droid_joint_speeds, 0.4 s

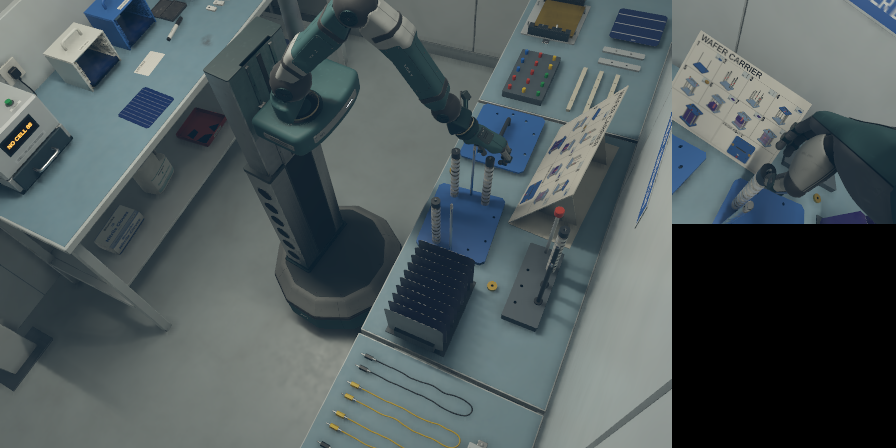R joints -17 33 118 -11 19, 574 188 268, 1 21 -98, 100 4 2, 38, tips 15 21 124, 24 73 125, 6 73 125. Torso joints 814. Base. Camera 945 -739 1564, -41 34 -85, 80 57 -16

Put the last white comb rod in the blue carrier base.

[0.20, 0.23, -0.61, 0.40, -0.24, 0.59, 0.000, 0.000, 0.000, 0.000, 0.000, 0.000, 0.000, 0.000, 0.000, 0.000, 0.000, 0.000, 0.000]
